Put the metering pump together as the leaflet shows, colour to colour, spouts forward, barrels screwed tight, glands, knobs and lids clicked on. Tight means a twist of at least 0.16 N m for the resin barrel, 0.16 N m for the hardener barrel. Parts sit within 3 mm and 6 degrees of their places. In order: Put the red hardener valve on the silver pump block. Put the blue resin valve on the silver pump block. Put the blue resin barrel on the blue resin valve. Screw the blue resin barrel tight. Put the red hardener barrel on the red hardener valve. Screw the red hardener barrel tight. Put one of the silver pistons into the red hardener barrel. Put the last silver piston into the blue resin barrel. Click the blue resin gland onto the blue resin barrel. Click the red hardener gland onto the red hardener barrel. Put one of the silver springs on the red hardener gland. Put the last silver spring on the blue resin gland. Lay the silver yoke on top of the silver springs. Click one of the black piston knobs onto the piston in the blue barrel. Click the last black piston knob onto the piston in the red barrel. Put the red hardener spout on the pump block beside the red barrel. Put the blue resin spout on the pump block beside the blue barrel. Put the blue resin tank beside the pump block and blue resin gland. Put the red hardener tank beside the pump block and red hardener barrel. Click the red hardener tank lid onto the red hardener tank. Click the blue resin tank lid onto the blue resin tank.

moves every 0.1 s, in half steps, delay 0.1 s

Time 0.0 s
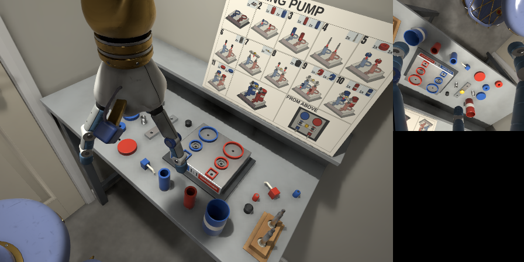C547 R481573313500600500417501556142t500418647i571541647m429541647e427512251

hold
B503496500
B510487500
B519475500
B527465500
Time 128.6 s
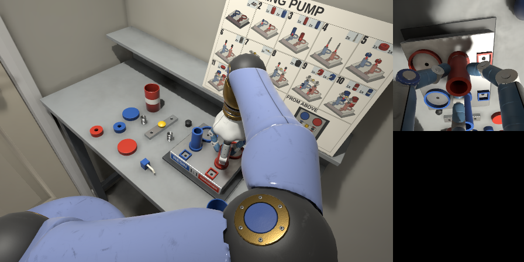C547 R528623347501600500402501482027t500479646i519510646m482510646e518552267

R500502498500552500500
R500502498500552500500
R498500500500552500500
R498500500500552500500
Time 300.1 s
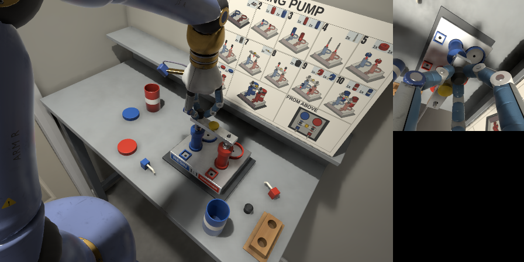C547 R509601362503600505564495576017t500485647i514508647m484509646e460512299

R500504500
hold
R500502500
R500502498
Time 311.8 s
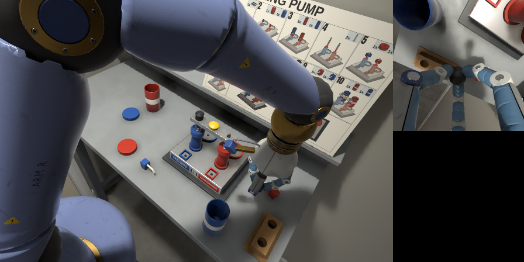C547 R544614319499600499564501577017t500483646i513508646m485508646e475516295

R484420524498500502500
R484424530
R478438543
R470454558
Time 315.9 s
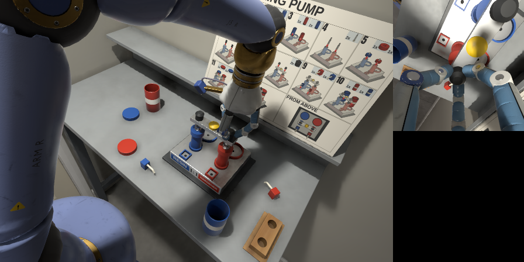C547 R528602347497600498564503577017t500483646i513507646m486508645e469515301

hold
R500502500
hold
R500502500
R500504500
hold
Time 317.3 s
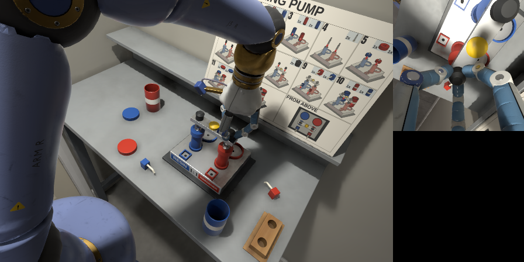C547 R528603347497600498564503577017t500483646i513507646m485508646e469515301

R500502500t500503499i497498499m503498499
R500502500t500499500i501500500m499500500
R500502500t500499500i501501500m499501500
Rt500498500i501501500m498501500
Rt500498500i502501500m498501500
Rt500494500i506504500m495503500
Ri508505500m495503500
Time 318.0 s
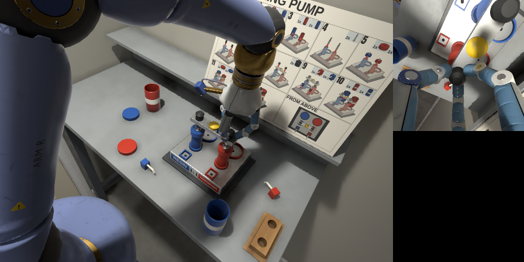C547 R528603347497600498564503577022t500480646i515508646m483509646e469515301

hold
R500498500m497502501
R500494500
R500488500
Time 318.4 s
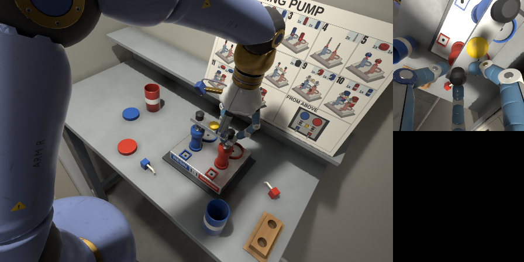C547 R528603347497600498564503577034t500475646i522513646m479512646e469515301

R502478498t500499500
R507468495
R522464487
R539468479
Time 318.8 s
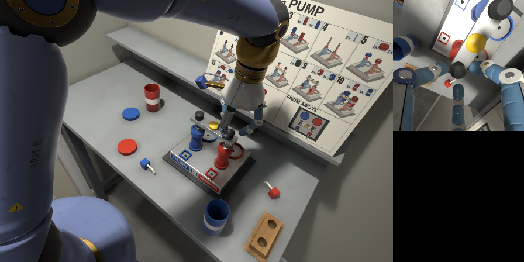C547 R529598347497600498564503577036t500474646i523513646m478512647e468514300

R555484471496504499500
R566502465492508499500
R570512463490512499500
R570514463488512496500
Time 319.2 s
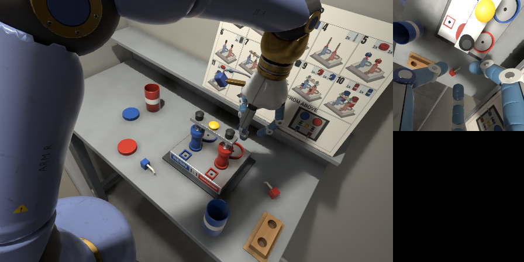C547 R540594341497600496566505575036t500474646i523513646m478512647e474517301

R568518463488514496500
R565524467488514496500
R561540470488514496500
R552552477489514494500
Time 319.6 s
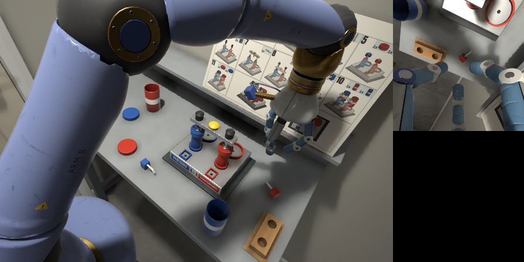C547 R555598333498599488573510567036t500474646i523513646m478512647e484524305

R540564486489514494500
R529572492488512496500
R521576497488512496500
R514578498488514496500
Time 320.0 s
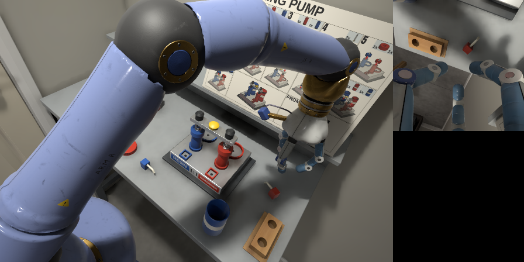C547 R564612330498598479580514558036t500474646i523513646m478512647e492532311

R510574499490512497500
R506568501495508495500
R502556500496504497500
R500544500
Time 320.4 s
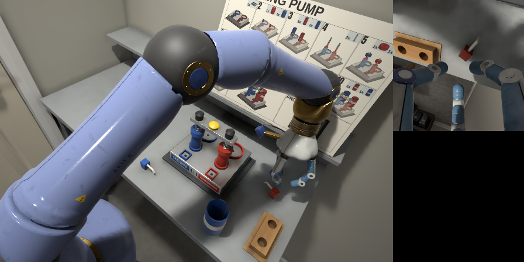C547 R566628329498596473585516550036t500474646i523513646m478512647e497541316

R500530500
R498516500
R498508502
R500502502
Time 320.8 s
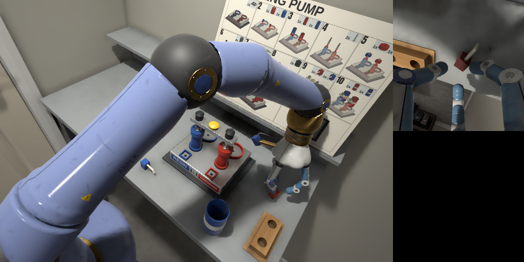C547 R566635329498596472585516549036t500474646i523513646m478512647e498543318

hold
hold
hold
R500504498500504498500
R500508498500508498500
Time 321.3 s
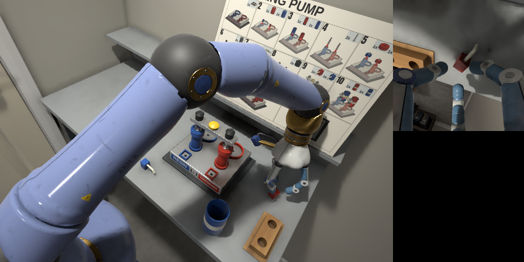C547 R566635329498596472585516550036t500474646i523513646m478512647e498543318

R500512498500510498500
R500512498500508500500
R500510498500504500500
R500510500
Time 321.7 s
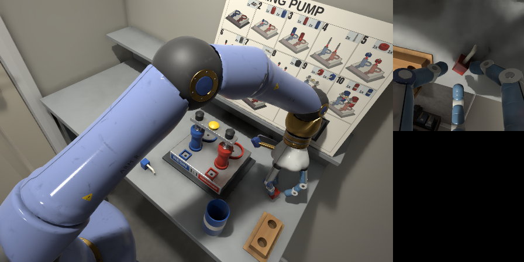C547 R566637329498596472588515544036t500474646i523513646m478512647e499545318

R500512500
R500512500
R500512500
R500510500
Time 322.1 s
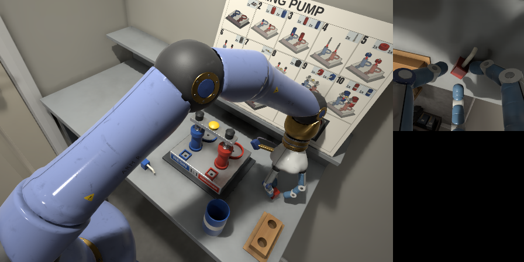C547 R566640329498596472589515544036t500474646i523513646m478512647e499546318

R500508500
R500508500
R500506500
R500504500
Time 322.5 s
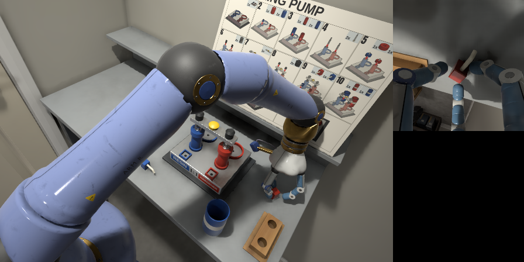C547 R566642329498596472589515544036t500474646i523513646m478512647e500547319

hold
R500502500
hold
hold
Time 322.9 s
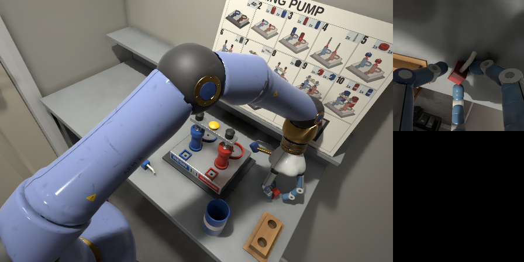C547 R567643329498596472589515544036t500474646i523513646m478512647e500547319

hold
Rt500504500i497498500m505498500
hold
Ri497498501m505498500
Rt500504501i496498501m505497500
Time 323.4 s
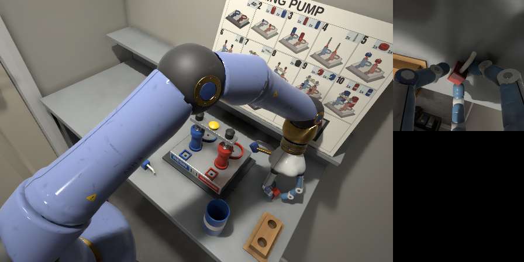C547 R567643329498596472589515544030t500477646i521512646m481511647e500547319

Rt500504500i496498500m504497500
Rt500504500i495497500m505497500
Rt500501499i498499499m501499499
Rt500504498i494497497m506497497
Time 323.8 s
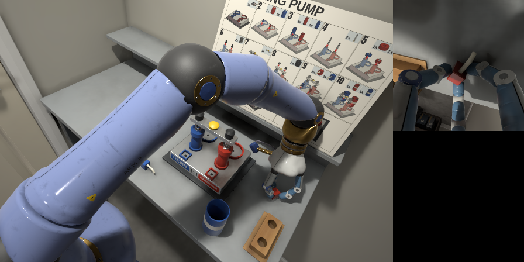C547 R567643329498596472589515544023t500480647i518510647m485509647e500547319

Rt500508496i490494494m510494494
Rt500510496i487492493m513493493
hold
Ri488493494
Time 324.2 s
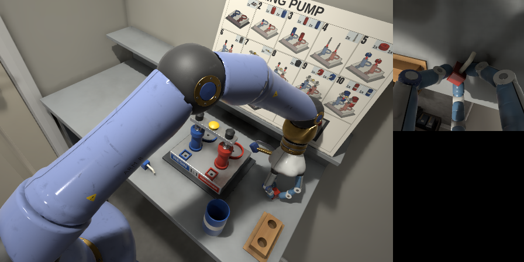C547 R567643329498596472589515544020t500482646i517509646m486508646e500547319

Ri487494494
hold
hold
hold
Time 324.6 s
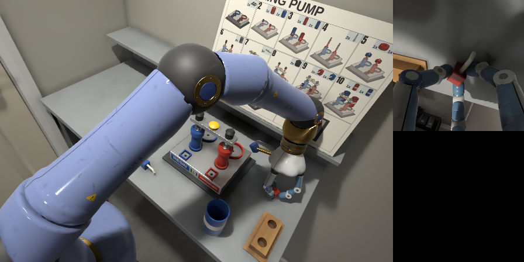C547 R567643329498596472589515544020t500482646i517510646m486508646e500547319

R500496500
R500494500
R500490500
R500488500
R498482500
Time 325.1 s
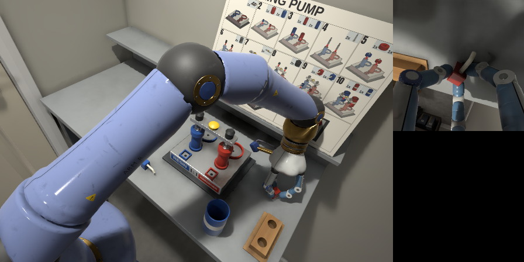C547 R567642329498596472589515544020t500482646i517510646m486508646e500547319

R498478498
R500474498
R500474500
R500472500500498500500
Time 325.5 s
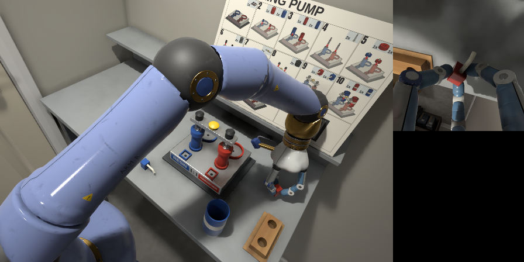C547 R566637329498596472589515544020t500482646i517510646m486508646e499544318

R498470500500494500500
R496472497500484500500
R494474497500474502500
R490474497500468502500
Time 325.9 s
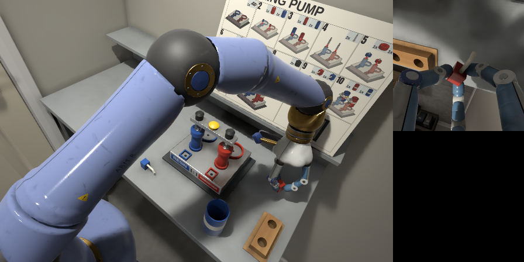C547 R566631329500596472586515549020t500482646i517510646m486508646e497541317

R486474496500468500500
R483476494500468500500
R481478493500468502500
R481482493500468502500
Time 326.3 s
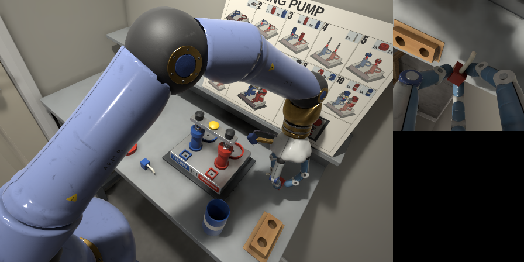C547 R564626328506596473572515568020t500482646i517510646m486508646e492534314

R479484491500466500500
R477486491500468500500
R475488490500468502500
R475490490500468502500
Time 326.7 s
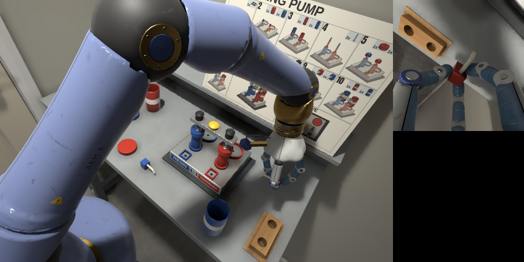C547 R560623326512596475553515584020t500482646i517510646m486508646e486527309

R475488490500468502500
R475488490500468502500
R477490491500468500500
R477490491500468500500
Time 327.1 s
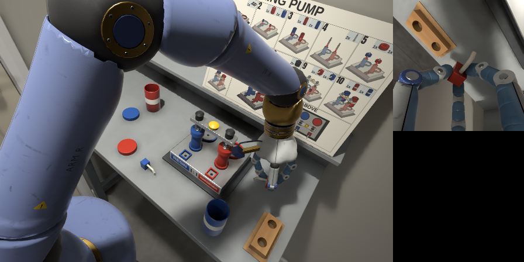C547 R554620324517596479531515594020t500482646i517510646m486508646e480521304

R475488490500468502500
R475488490500468502500
R475490488500468502500
R475490488500468502500
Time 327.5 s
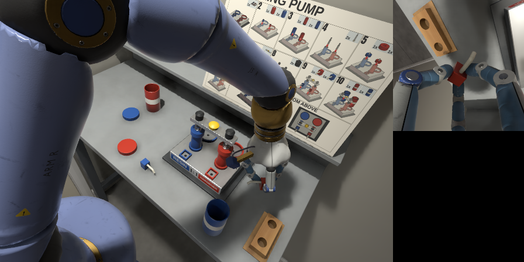C547 R550618322521596483507515599020t500482646i517510646m486508646e475516298

R475488488500468502500
R475490490500468500500m513495494
R475490492500468500500
R475492494500468502500
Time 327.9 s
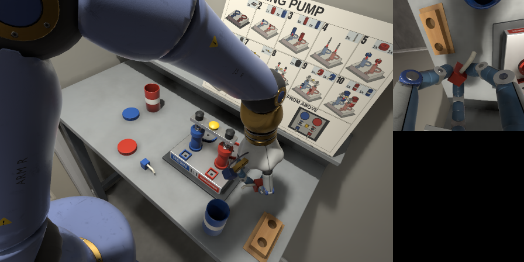C547 R544616320524596489483515597020t500482646i517510646m486508646e469513293

R472494496502468502500
R472496500502468502500
R471498502500468502500
R475500505500468502500
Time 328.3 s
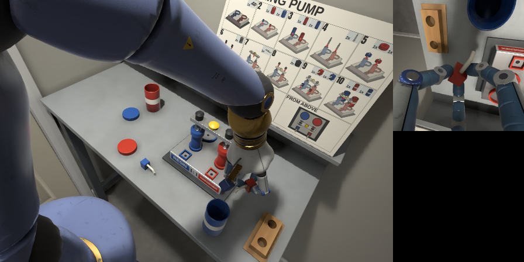C547 R538615319525597495460515591020t500483646i517510646m486508646e463510288

R475502505500466500500
R475502509500466500500
R474504511500468502500
R478506511502468502500
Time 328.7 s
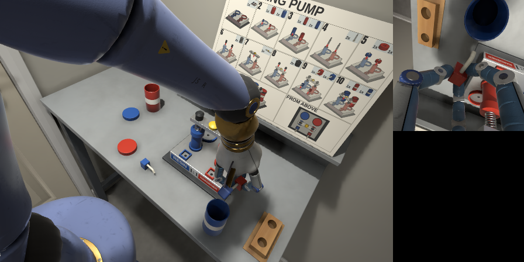C547 R533615321526597501439515578020t500483646i517510646m486508646e459509285

R476506511502470502500
R476506513500480500500
R476506513500492500500t500507497i486494494
R478506513
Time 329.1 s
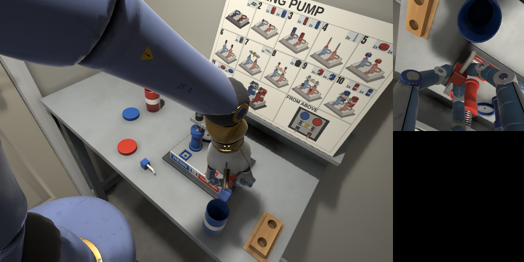C547 R528617323524597507424514564020t500483646i517510646m486508646e457508283

R476506513
R476506513
R478506513
R478506515500498500500
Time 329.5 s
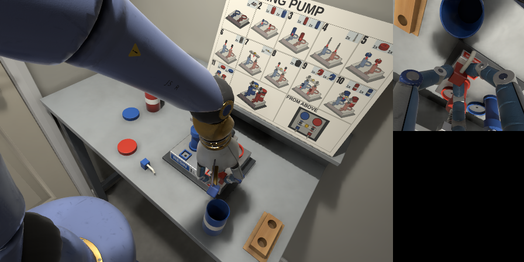C547 R523618326524597507424514563020t500483646i517510647m486508646e455508283

R480508515
R481512518
R485514518
R489516519
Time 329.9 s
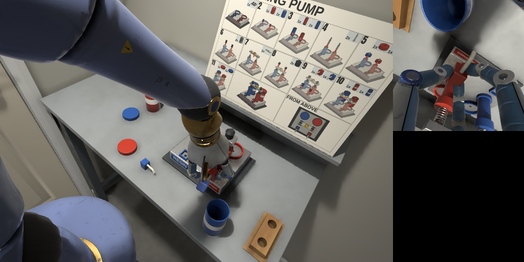C547 R518620329524597507424514563020t500483646i517510647m486508646e455508284

R493518519i485495493m513495494
R499520518
R504520517
R508518515
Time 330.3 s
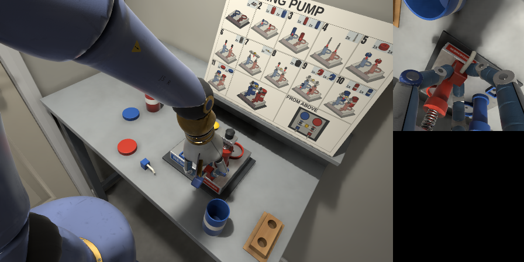C547 R517624333524597507424514563020t500483646i517510647m486508646e458509287

R510514516
R509512511
R507510507
R505506505
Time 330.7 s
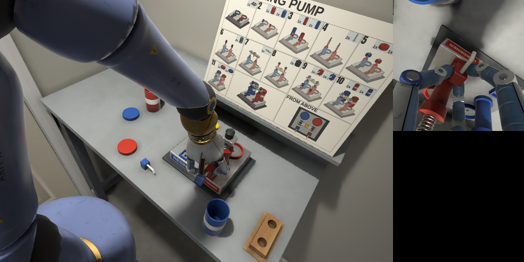C547 R518627337524597507423514563020t500483646i517510647m486509646e462510291

R504502503
hold
hold
R500500500
R502500502500502500500
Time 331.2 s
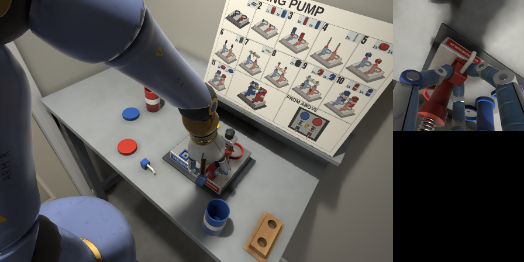C547 R519628337524597507423514563020t500483646i517510647m486509646e463511292

R503502505500504502500
R505502505500504502500
R504502503t500506498i485494493m514496494
hold
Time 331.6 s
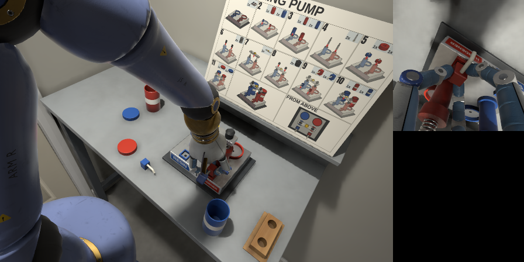C547 R520629338523597506425514565020t500483646i517510647m486509646e464511292

R500502500
hold
hold
R500502500
hold
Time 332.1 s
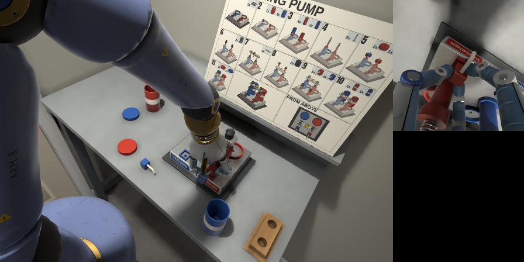C547 R520629338523597507425514565020t500483646i517510647m486509646e464511293

R500502500
R500502500
R500502500
R500502500
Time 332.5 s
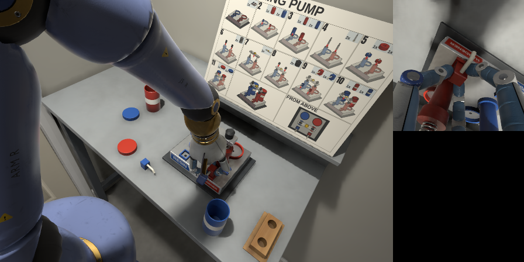C547 R520630338523597507425514565020t500483646i517510647m486509646e464511293

R500502500
hold
R500504500
R500500500
hold
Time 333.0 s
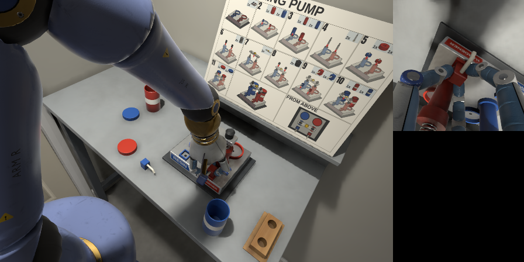C547 R520630338523597507425514565020t500483646i517510646m486509646e465512293

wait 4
Rt500503499i491497496m509497496
Rt500501500i498499500m502499500
Rt500499500i501500500m499500500
Rt500499500i501501500m499501500
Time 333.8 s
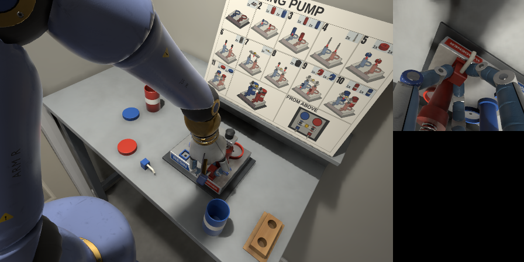C547 R520630338523597507425514565020t500482646i517510647m485509647e465512293

Rt500498499i502501499m499502499
Rt500498500i502502500m499502500
Ri502502500m499501499
Rt500499500i502502501m499501500
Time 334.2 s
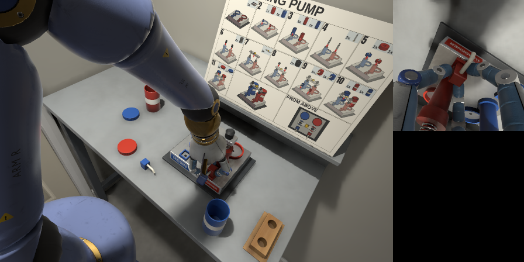C547 R520630338523597507425514565025t500480646i518511646m483510647e465512293

Ri503502501
hold
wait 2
R500498500t500499500i500499500m499500500
R500494500i498499500
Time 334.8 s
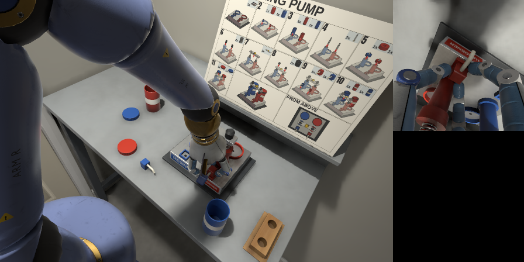C547 R520630338523597507425514565028t500479646i521513647m482511646e465512293

R498492498m498500500
R496492497t500499501i499499500
R496492499
R496492499
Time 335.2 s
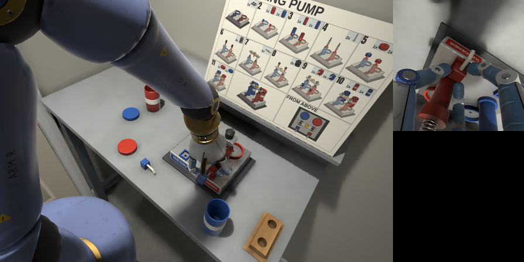C547 R520629338523597507425514565028t500478646i519512647m481511646e464511292

R496490497
R495490495
R495490495
R495492495
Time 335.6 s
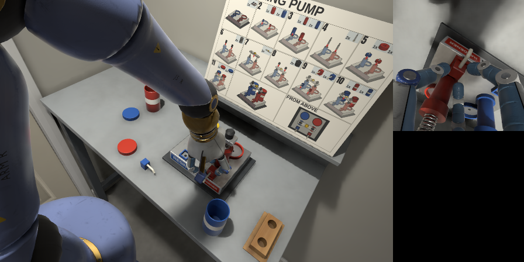C547 R519627337523597507425514565029t500478647i520511647m480511646e462510291

R495492495
R493492495
R493492495
R493492493
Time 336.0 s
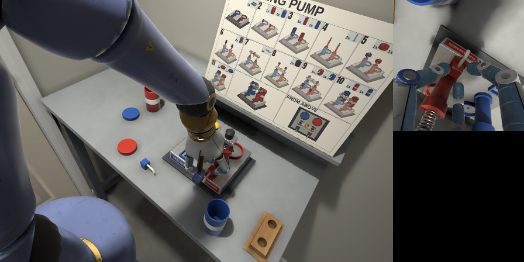C547 R517625336523597507425514565029t500478647i520511647m480511646e460510289

R493492493
R495494495
hold
R500500500
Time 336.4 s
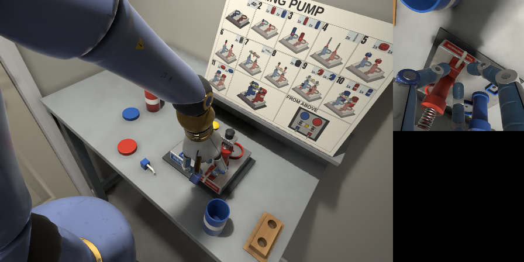C547 R516623335523597507425514565029t500478647i520511647m480511646e458509288

hold
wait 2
Re507500493
Re512500488
Re512500486
